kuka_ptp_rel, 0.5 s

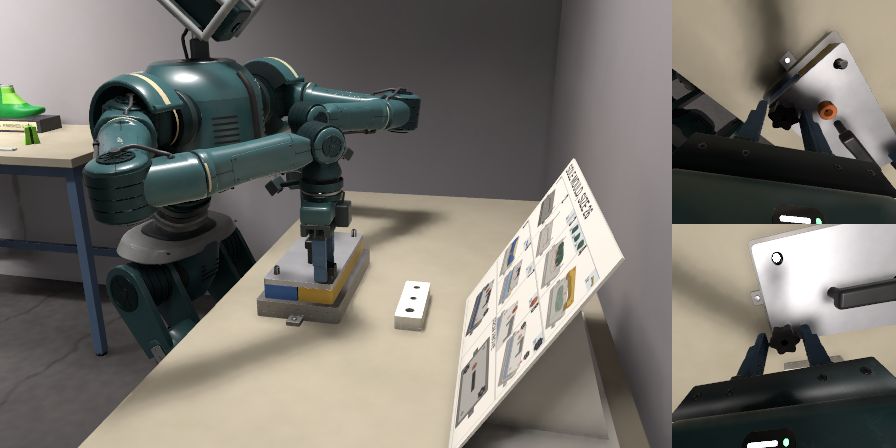R joints 81 51 -80 114 -94 94 -134, 417 -200 88, 1 1 -100, -28 96 1, 46. L joints 85 14 -86 121 -93 95 155, 284 -9 88, 0 0 -100, 74 -67 0, 46. Torso joints 375. Base. Camera 869 -1013 484, -44 84 -33, 89 46 -2

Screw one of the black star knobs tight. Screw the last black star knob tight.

R: PTP_REL {A1 0.07, A2 -0.18, A3 -0.06, A4 -0.13, A5 -0.06, A6 0.16, A7 -0.12}
R: GRIP(21.9)
L: PTP_REL {A1 0.00, A2 -0.03, A3 0.04, A4 -0.15, A5 0.13, A6 0.03, A7 0.07}
L: GRIP(21.9)
